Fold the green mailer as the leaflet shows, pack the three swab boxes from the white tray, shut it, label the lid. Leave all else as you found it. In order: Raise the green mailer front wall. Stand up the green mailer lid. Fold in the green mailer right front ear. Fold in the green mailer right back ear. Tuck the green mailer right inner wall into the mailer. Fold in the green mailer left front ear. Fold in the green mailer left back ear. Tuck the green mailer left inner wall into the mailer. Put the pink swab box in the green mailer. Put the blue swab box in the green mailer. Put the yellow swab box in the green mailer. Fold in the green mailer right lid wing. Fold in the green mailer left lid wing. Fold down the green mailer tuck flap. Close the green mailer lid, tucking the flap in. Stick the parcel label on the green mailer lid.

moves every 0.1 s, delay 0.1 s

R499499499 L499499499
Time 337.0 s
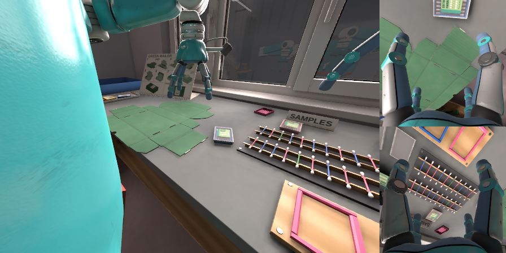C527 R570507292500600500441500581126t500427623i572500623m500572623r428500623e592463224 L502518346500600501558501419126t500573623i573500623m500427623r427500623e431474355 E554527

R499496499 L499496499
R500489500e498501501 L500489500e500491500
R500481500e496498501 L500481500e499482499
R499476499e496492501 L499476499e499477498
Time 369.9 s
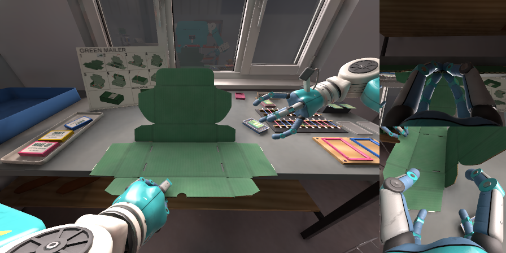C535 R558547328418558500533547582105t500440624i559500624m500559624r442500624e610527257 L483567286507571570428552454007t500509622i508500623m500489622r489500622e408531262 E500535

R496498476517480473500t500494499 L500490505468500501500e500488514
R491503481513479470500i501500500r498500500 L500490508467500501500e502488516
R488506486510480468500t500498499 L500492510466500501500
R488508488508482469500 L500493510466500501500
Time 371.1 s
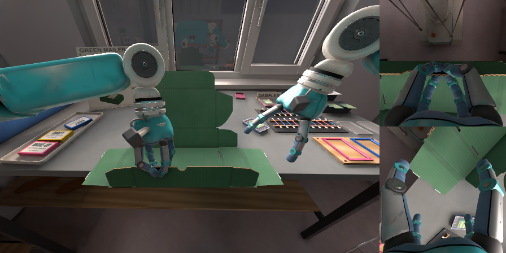C535 R555551314476597500501500600126t500428623i573500623m500573623r427500623e616518263 L483559295506593463427479435004t500508621i507500622m500490621r491500622e415514282 E500535

hold
hold
R500500499
hold
hold
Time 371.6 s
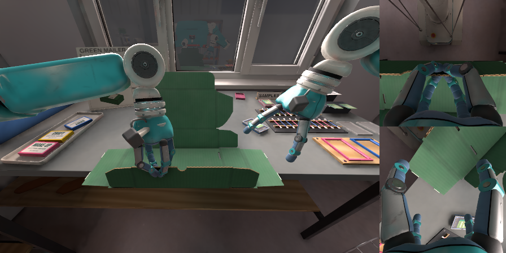C535 R555551314476597500501500600126t500428623i573500623m500573623r427500623e615518263 L483559295506593463427479435004t500508621i507500622m500490621r491500622e415514282 E500535

Li472500478r527500479
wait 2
R478492491503483495500t500509500i492500500m500491500r509500500 L500499503
R456486482506466490500t500513500i488500500m500487500r513500500e481481535 L500500507
R448488480505464489500t500512500i489500500m500488500r512500500e476473542 L499500510
R449496481502469491500t500508500i490500500m500489500r511500500e468475539 L499499509
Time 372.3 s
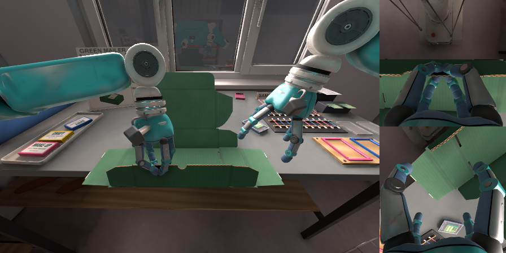C535 R545548310483599500476496597116t500435623i566500624m500565623r435500624e611514270 L483559296506593463427479435003t500508621i507500622m500491621r491500622e416513282 E500535

R449504481500474493500t500506500i490500500m500495500r505500500e460483533 L500499505
R451509481498478494500t500505500i496500500m500495500r505500500e455494524
R459516485498482495500t500505500i496500500m500495500r504500500
R470522490499487497500t500499501i497500500m500496500
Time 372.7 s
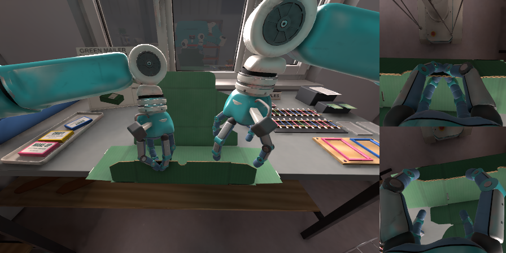C535 R523550302497600496438501579098t500445623i555500624m500556623r444500623e595507285 L483559299506593463427479435003t500507621i507500622m500491621r491500622e417513283 E500535

R485528496499494499500t500505501i484500499m500484500r516500500
R496531501t500502500i498500500m500499500r502500500
R501530503t500508499i490500499m500488499r512500499
R501526504t500500499i506500500m500506500r494500500
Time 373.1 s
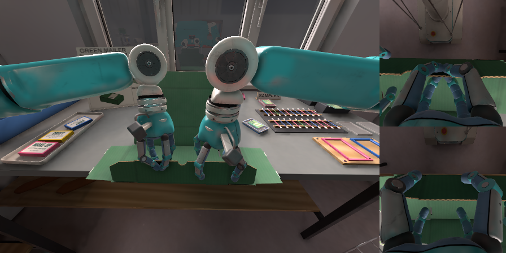C535 R515562300500600494430504571084t500449624i546500623m500546623r454500624e585511285 L483559299506593463427479435003t500507621i507500622m500491621r491500622e417513283 E500535

R500520502m500505500
R500514500r493500500
R500509499m500506500r496500500
Rt500499500m500507500r495500500 Lt500487492i478500485m500520486r521500486
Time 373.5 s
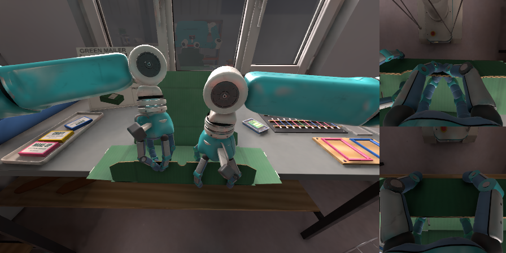C535 R515570301500600495430503571084t500449623i550500623m500547623r452500623e585514283 L483560299506593463427479435003t500508621i507500622m500491621r491500622e417513283 E500535

R501507500m500508501r494500501 Lt500496498i492500496m500507496r508500496
R501507499498499500500m500510501r495500501 Lt500501500i501500500m500499500r499500500
Rm500511501 Lt500502500i502500500m500498500r498500500
Rm500512501r494500501 Lt500503500i503500500m500496500r496500500
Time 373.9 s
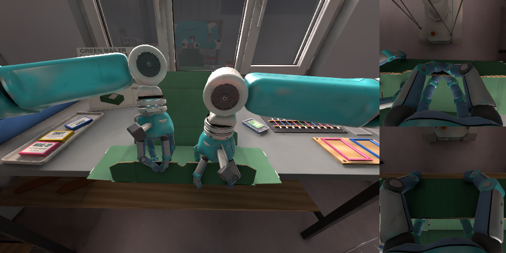C535 R515571302500600497430502571084t500448623i551500623m500546622r451500622e585514283 L483560299506593463427479435005t500509622i508500623m500491622r491500622e417513283 E500535

Rm500512501 Lt500504500i504500500m500496500r496500500
Rm500513500r493500501 Lt500514501i516500500m500486501r487500501
Rm500513500r493500501 Lt500526500i527500498m500479501r479500501
Rm500514500r493500501 Lt500530499i532500497m500478501r478500501
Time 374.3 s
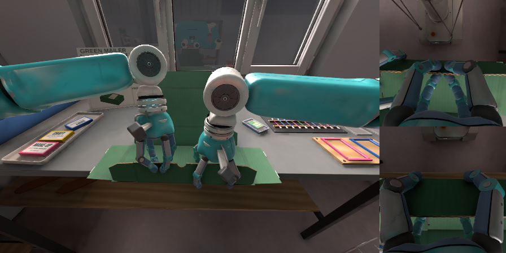C535 R515570302500600497429502571086t500448623i551500623m500548623r450500623e585514283 L483559299506593462427478435017t500515622i514500623m500485622r485500622e417513283 E500535

Rr493500501 Lt500520499i527500496
Rm500511500r493500501 Lt500504500i511500499
R502507501 Lt500496501i498500501
Rr492500501 Li492500503
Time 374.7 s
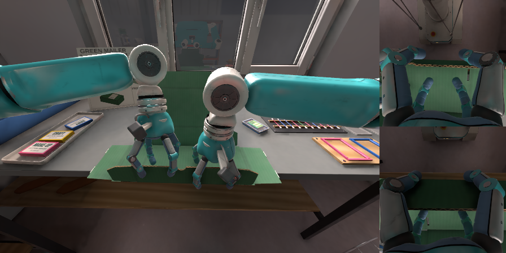C535 R515570301500600498429502571091t500448623i552500623m500553623r449500623e585515283 L483559299506593463427478435064t500542622i545500620m500465623r465500623e417513283 E500535

Lt500497501i493500502
Rm500507499
Rm500503499r492500500
Rt500504500i495500500m500498500r503500500 L500496501
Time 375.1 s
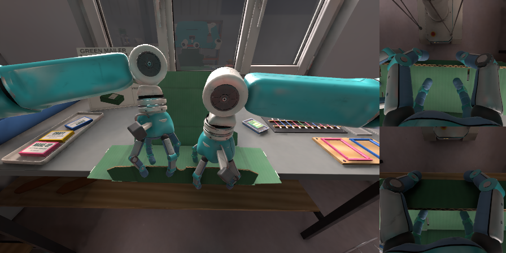C535 R515570301500600498429502570097t500448623i552500623m500558623r449500623e585514283 L483559299506593463427478435060t500537623i538500623m500463623r464500623e417513283 E500535

Rt500507500i490500500m500489501r509500500 L498480503e495487508
Rm500488501r510500500 L493464505502498501500t500504500i504500500m500496500r496500500e487475512
Rt500505500m500488501 L480465509508492503500t500513500i512500500m500487500r487500500e474477506
Rt500506500i492500499m500487501r511500500 L466475512515485505500t500519500i519500500m500480500r480500500
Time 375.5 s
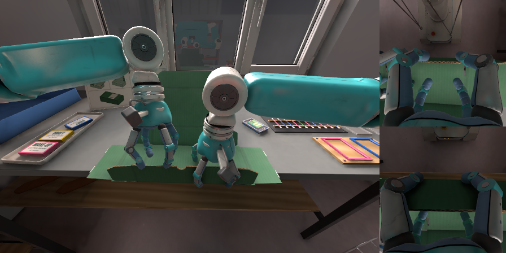C535 R515570301500600497429502570094t500451623i547500623m500559622r450500622e585514283 L482551300506593464428479434061t500537623i538500623m500463623r463500623e414507286 E500535

Ri493500500 L456482514519480506500
Rt500504500i496500500m500491502r508500501 L452487517519477506500t500501500i502500500m500498500r498500500
Rt500502500i498500500m500493501r505500501 L451497519513473502500t500504500i505500500m500496500r496500500
Ri499500500m500495501r504500501 L451507521506471496500t500511500i512500500m500489500r489500500
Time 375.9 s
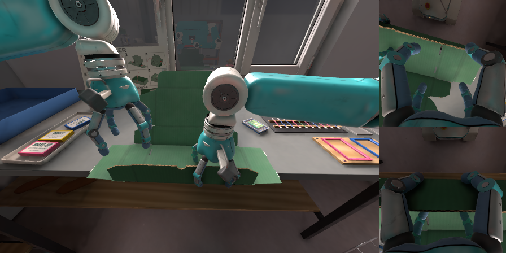C535 R515570302500600497429502571092t500451623i547500623m500557622r451500622e585514283 L464543307504600491451494413095t500554623i554500623m500446623r446500624e396500282 E500535

Rt500501500i499500500m500496501r503500501 L451515522501469490500t500520500i520500500m500480500r480500500
Rt500501500i501500500m500497501r502500501 L455518521498470488500
L473512513498482492500r491500499
Rt500501500m500498501r501500501 L491504505
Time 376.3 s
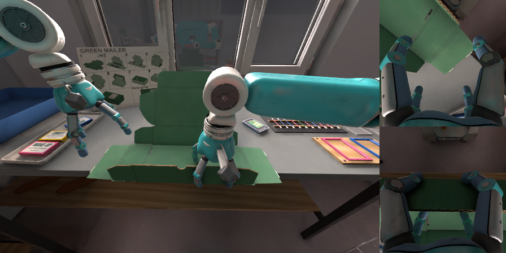C535 R515570302500600497429502571093t500451623i548500623m500557622r451500622e585514283 L443548316518598500495500400126t500570624i570500624m500430623r430500624e379502268 E500535

hold
Rt500500501 L501499500500500500500
Ri501500500
hold
Rt500501500 Lt500506497i506500497m500494497r494500497
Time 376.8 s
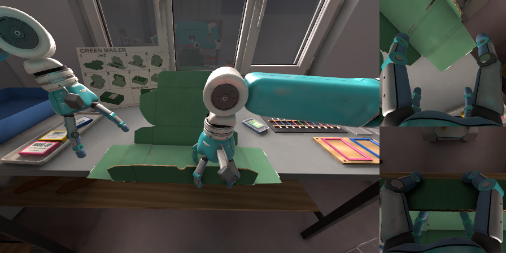C535 R515570302500600497429502571094t500450624i549500623m500557623r451500622e585514283 L441549317521598500500500400126t500573624i573500623m500427623r428500623e378503267 E500535

Lt500517491i517500491m500483491r483500491
Lt500526482i527500482m500473482r473500482
Lt500526478i527500478m500474478r473500478
Lm500482483
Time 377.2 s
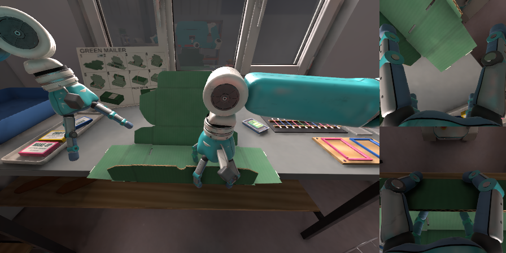C535 R515570302500600497429502571094t500450624i549500623m500557623r451500622e585514283 L441549317521598500500500400126t500593612i592500612m500408612r408500612e378503267 E500535

hold
hold
hold
L511512504488501499500t500499501i499500501m500501501r499500500
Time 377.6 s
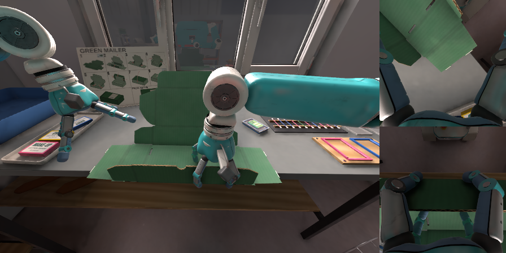C535 R515570302500600497429502571094t500450624i549500623m500557623r451500622e585514283 L441549317521598500500500400126t500604600i604500600m500396601r397500602e378503267 E500535

Rr500500501 L523523506477502497500t500497504i496500505m500504505r502500503
L530519505480502498500t500499501i499500501m500501501r500500501
Rm500499501 L530511501489501499500t500498502i495500505m500505505r506500506
L529505499495500500500t500493507i486500512m500514512r515500513
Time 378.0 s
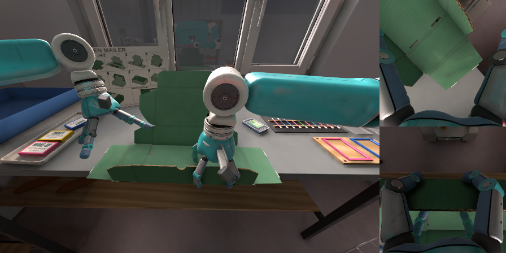C535 R515570301500600497429502571094t500450624i550500623m500557623r451500622e585514283 L451557318523594475497475403126t500602602i601500604m500399604r399500603e390506275 E500535

L527501498t500501499i499500501m500501501r501500501
L524500499500500500500t500502498i505500495m500495495r495500495
L521499499m500491491r491500491
L512499499
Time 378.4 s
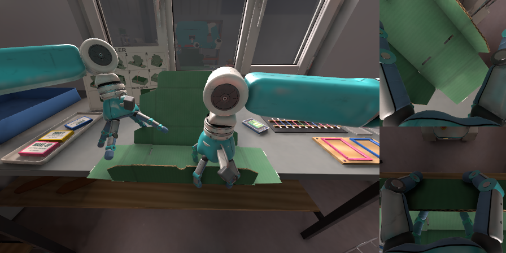C535 R515570302500600497429502571094t500450624i549500623m500557623r451500622e585514283 L463558317523593472497472404126t500602603i599500606m500400605r401500606e399508279 E500535

L504500500m500498498
hold
hold
hold
hold
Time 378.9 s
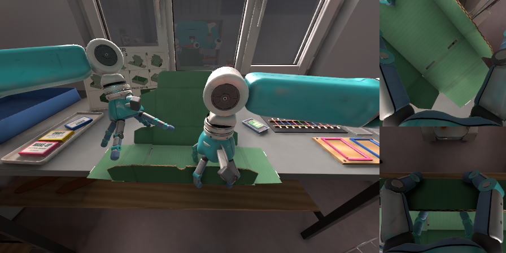C535 R515570302500600497429502571094t500450624i549500623m500557623r451500622e585514283 L465558317523593472497472404126t500602602i602500602m500397602r400500605e401509280 E500535

L499499501
hold
hold
L500500501
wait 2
L501506504500500503500
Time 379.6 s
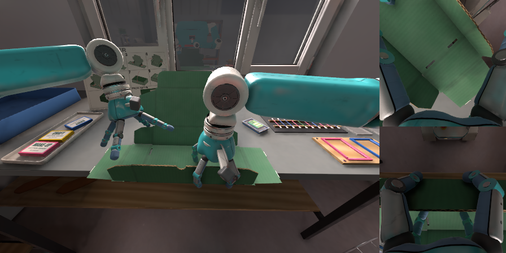C535 R515570302500600497429502571094t500450624i549500623m500557623r451500622e585514283 L465558317523593472497472404126t500602602i602500602m500397602r400500604e401509280 E500535

L502512507499499507500
L502513507499499509500
L502511505500499509500
L501507501502500510500
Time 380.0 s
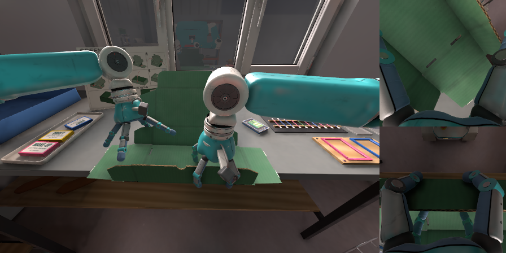C535 R515570301500600497429502571094t500450624i549500623m500557623r451500622e585514283 L465562319515595472501471404126t500602602i602500602m500397602r400500604e406509283 E500535

L501502497503501512500
L500500494503502513500
L500499494504502513500m500501501
L500500494504502513500
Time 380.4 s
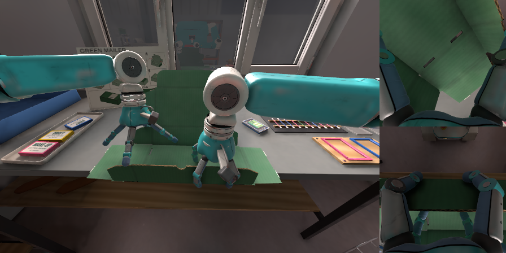C535 R515570302500600497429502571094t500450624i549500623m500557623r451500622e585514283 L465564319498597475505476403126t500602602i602500602m500396601r400500604e410507285 E500535

L500500494504502513500m500501501
L500500493505502512500
L501501492506502511500e507496504
L501502491507502510500e504492505
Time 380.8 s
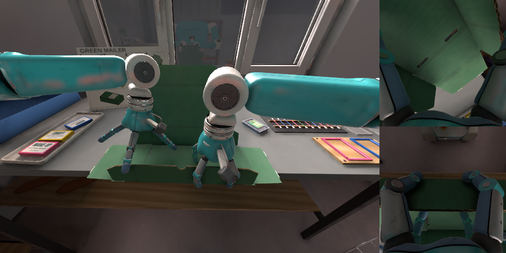C535 R515570301500600497429502571094t500450624i549500623m500557623r451500622e585514283 L464564317479596483507484401126t500602602i602500602m500399603r399500604e414506287 E500535

L501502491508502508500m500498498e502492505
L501503492507502505500e501496502
L502504494505502503500
L502504496
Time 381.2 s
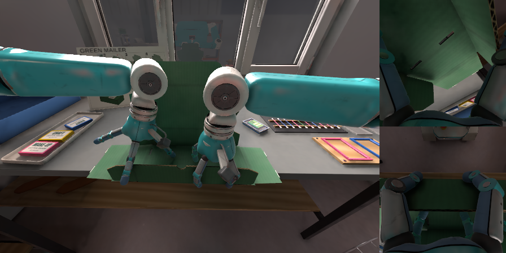C535 R515570302500600497429502571094t500450624i549500623m500557623r451500622e585514283 L463565313467594495507497400126t500602602i602500602m500397601r399500604e415503288 E500535

L502504498
L502504499500502500500
hold
hold
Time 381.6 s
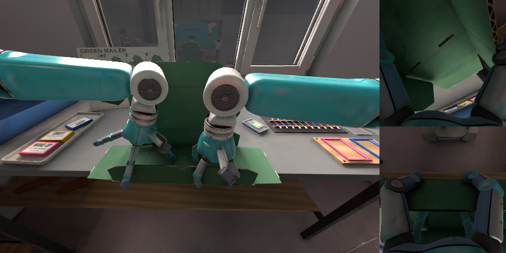C535 R515571302500600497429502571094t500450624i549500623m500557623r451500622e585515283 L463566313466594498507501400126t500603602i602500602m500396601r399500603e414504288 E500535

L503503497499501501500m500501501
L503503496
L504503495m500501501
L504503494
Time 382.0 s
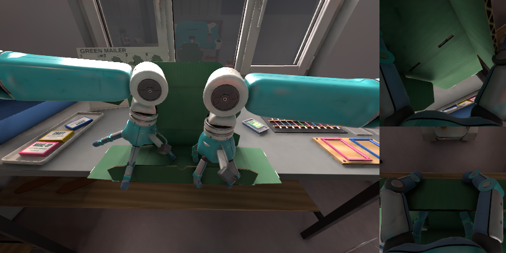C535 R515571302500600497429502571094t500450624i550500623m500557623r451500622e585515283 L463566313466594498507501400126t500603602i602500602m500398602r398500603e414504288 E500535

L504504495
L503505497
hold
Lm500498498
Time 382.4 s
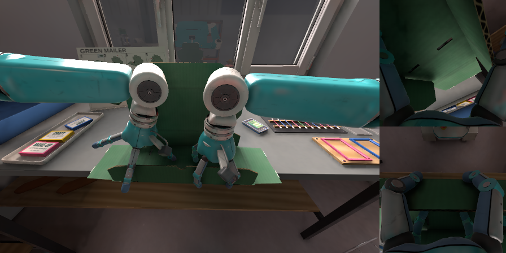C535 R515571302500600497429502571094t500450624i549500623m500557623r451500622e585515283 L464566312466594499508502400126t500603602i603500602m500399603r398500603e414505288 E500535

hold
hold
L502506498
R502503500 L502507498
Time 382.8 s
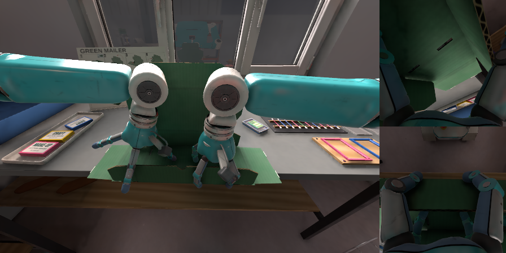C535 R515571302500600497429502571094t500450624i549500623m500557623r451500622e585515283 L464567312467594499508502400126t500603602i603500602m500396601r398500602e414505288 E500535

R503483499
R504461498497501500500
R505453497498505500500t500498500i502500500m500495500r498500500 Lm500501501
R509461497498511501500
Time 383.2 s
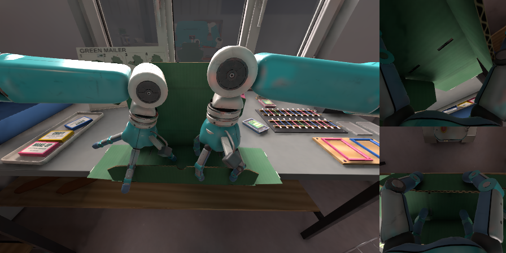C535 R516560301500600495430503572092t500450624i550500623m500556623r451500623e586512285 L464567311467594500507502400126t500603602i603500602m500396601r398500602e414505287 E500535

R517476497498527502500e522489501 Lm500501501
R524490495496542503500e532496492
R527497495496548504500r499500500
R528500495496550504500
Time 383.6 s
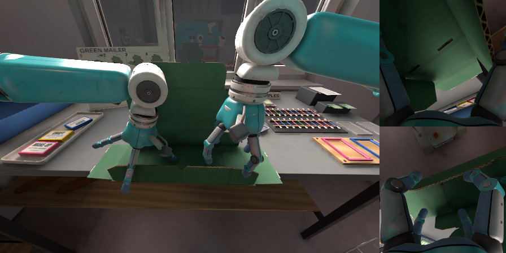C535 R524551299493600493471505596090t500449624i551500623m500552623r449500623e595508284 L464567311467594500507502400126t500603602i603500602m500398603r397500602e414505287 E500535

R528501495496549504500
R528501495496549504500 Lm500498499
R528501494496550504500 Lm500498498
R525503495497546503500
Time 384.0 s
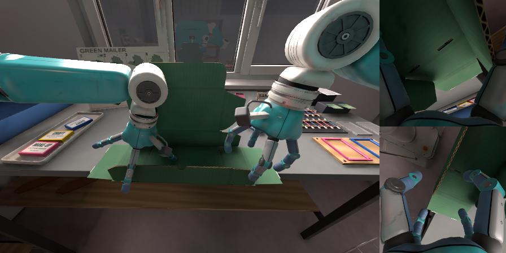C535 R536552297482598496543511589090t500448624i551500623m500552623r449500623e609514272 L464567311467594500507502400126t500603602i603500602m500396600r397500602e414505287 E500535

R516513497498528502500
R505523499499510501500 Lm500501501
R500527500
R500526501
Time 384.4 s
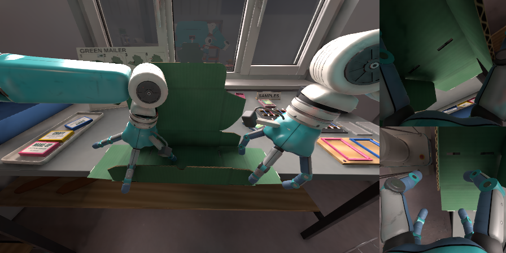C535 R542559296479598501571515568090t500448624i551500623m500552623r449500623e615520262 L464567311467594500507502400126t500603602i603500602m500397602r397500602e414505287 E500535

R500516500
hold
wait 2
Lm500498498
hold
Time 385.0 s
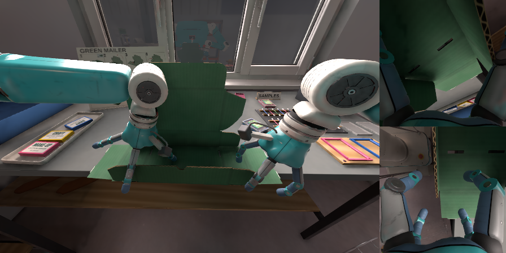C535 R541565296479598500571515569090t500448624i551500623m500552623r449500623e615522259 L464567311467594500507502400126t500602602i603500602m500398603r397500602e414505287 E500535

R501499501 Lm500498498
R501499502
hold
hold
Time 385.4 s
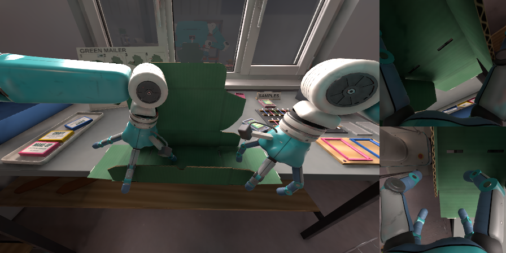C535 R542565296479598501571515569090t500448624i551500623m500552623r449500623e615522259 L464567311467594500507502400126t500603602i603500602m500396601r397500602e414505287 E500535

hold
R502499513t500502500i496500500m500497500r504500500 Lt500499501i499500500m500501501
R504499527500501500500t500510499i485500499m500485499r515500499 L501506497
R497499530499504500500t500503500i495500500m500495500r505500500 L501505497497502503500i500500499
R488499528499505500500t500511499i486500499m500485499r515500499 L501505496
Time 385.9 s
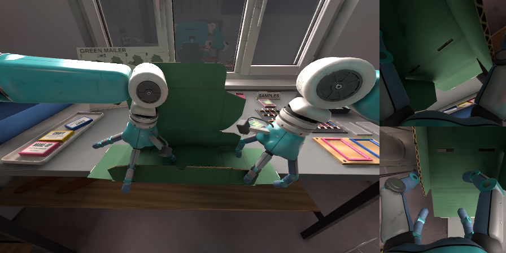C535 R542565302479598501572515568084t500451623i547500623m500548623r453500623e614521262 L464567311468595500507502400126t500602603i601500604m500398602r397500602e414505287 E500535

R479499521500504500500t500498500i507500500m500506500r493500500
R472499513t500497500 Lt500500499i503500496
R470499506500499497500t500493500 Li504500495m500499499
R471498501500495494500t500494500r495500500 Lt500501499
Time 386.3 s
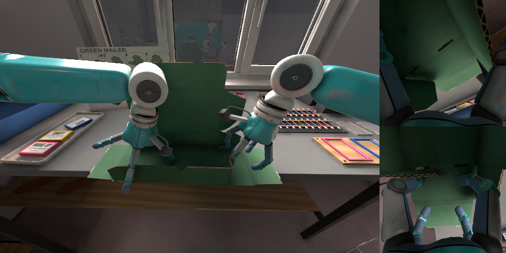C535 R534565311479598501575515564077t500454623i545500623m500545623r456500623e604521269 L464566311467595499508502400126t500601603i601500603m500398603r397500602e414505287 E500535

R476498494501496495500 Lt500503497m500499499
R483498488501498497500 Lt500504497
R492498491 Lt500503497
R499499498 Lt500504496m500501501
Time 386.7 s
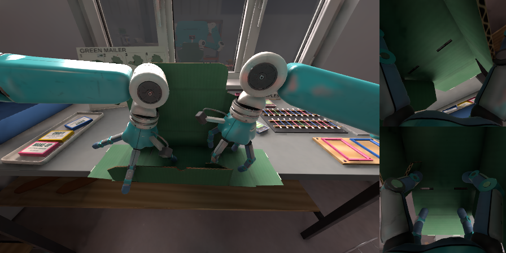C535 R524564309486599501573510568086t500449623i549500623m500549623r451500623e594521274 L464567311466594499507502400126t500600604i603500602m500396601r397500602e414505287 E500535

R506500506500501501500e506496501 Li501500498
R513500511499503502500t500500499 Lt500501499i503500497r501500501
R519500507499507504500 Lt500497504i499500502m500502502r504500505
R523501500499509506500t500501499 Lt500495505i497500504m500502502r506500506
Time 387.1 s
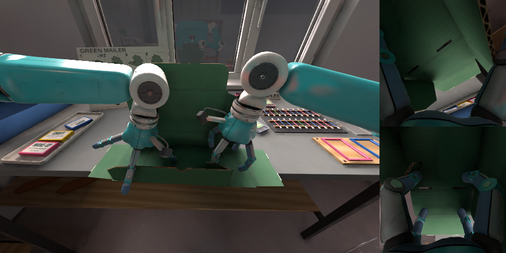C535 R526564311485599500574511567087t500449623i549500623m500549623r451500623e596520274 L464567311466594500507502400126t500604601i603500601m500398603r398500602e415505287 E500535

R530500497500503507500t500501500 Li495500505m500501501
R537499497502495506500
R543498500505488505500t500501501 Lt500501500
R545497505507485504500 Lt500502499i498500503m500499499r497500497
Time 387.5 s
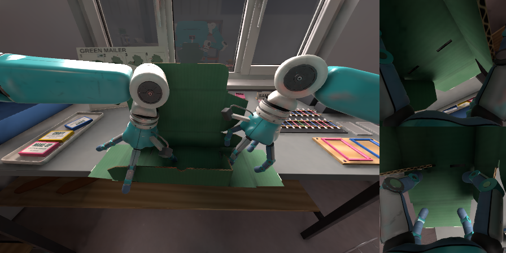C535 R538565311476597501575518564086t500450622i549500623m500549623r451500623e609521266 L464567311467594499507502400126t500599605i602500603m500399604r405500610e414505287 E500535

R541496515509485502500 Lt500501499i499500501m500498498r495500495
R533497526509486502500
R514499535507491503500 Lt500499501i496500504m500501501r498500498
R494500538504497503500 Lt501498502m500503503
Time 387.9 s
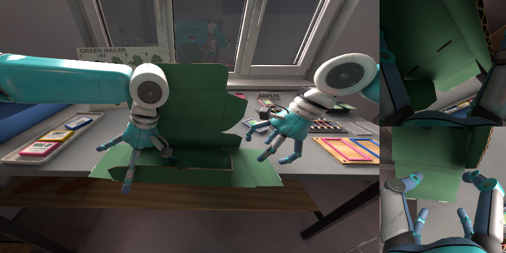C535 R556564317470595507558512581085t500451623i549500623m500549623r451500623e621515260 L464567311467594499507502400126t500602603i602500602m500397601r405500609e414505287 E500535

R475502523502500503500
R467503505 L500505498498501503500m500501501
R479502486500500500500 Lm500499499
R494499475498500499500 Li496501504m500498498r498500498
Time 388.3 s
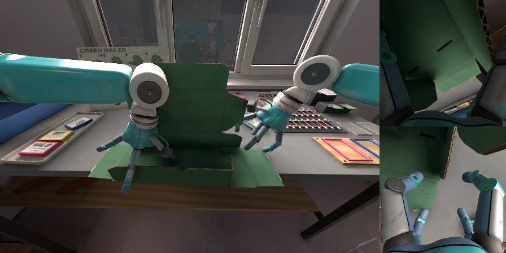C535 R547565327466594510556511582085t500451623i549500623m500549623r451500623e613517267 L464567311467594500507502400126t500601604i601500603m500400605r406500610e414505287 E500535

R497499471494503498500 Li497501503m500498498r497500497
R490499473492507497500t500496500i505500500m500504500r496500500 Lt501500501
R483499476492509495500t500495500i506500500m500505500r495500500e491504504 L499506498
R479499479492509494500i506500500e485504509 Li497500504m500502503r498500498
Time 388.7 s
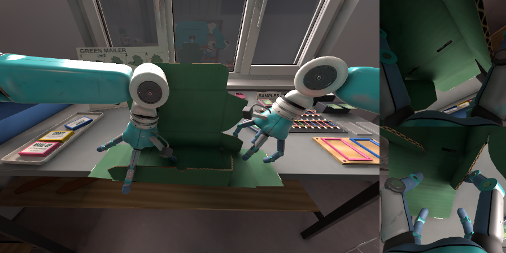C535 R544565316470595505560515578086t500450623i550500623m500550623r450500623e614519264 L464567311467594499507502400126t500601604i601500603m500397601r406500611e414505287 E500535

R475499485495508493500i506500500e479505513 Lm500504504
R472499490497507492500 Lt501499501
R471498498498504493500 Lt501499501m501500500
R472498506499501494500 Li495500506m501497498
